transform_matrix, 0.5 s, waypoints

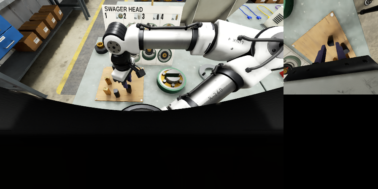R 498 71 89, 0 0 -100, -92 38 0, 32. Base. Head 0 63. Camera 233 0 482, 45 0 -89, 0 -100 0
matrix: -0.384 -0.923 0.004 0.498 -0.923 0.384 -0.001 0.071 -0.001 -0.004 -1.000 0.089; gripper: 0.032
base: 0.000 0.000 0.000
head: -0.001 1.099

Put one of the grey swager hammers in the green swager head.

matrix: -0.384 -0.923 0.003 0.499 -0.923 0.384 -0.001 0.072 -0.001 -0.003 -1.000 0.055
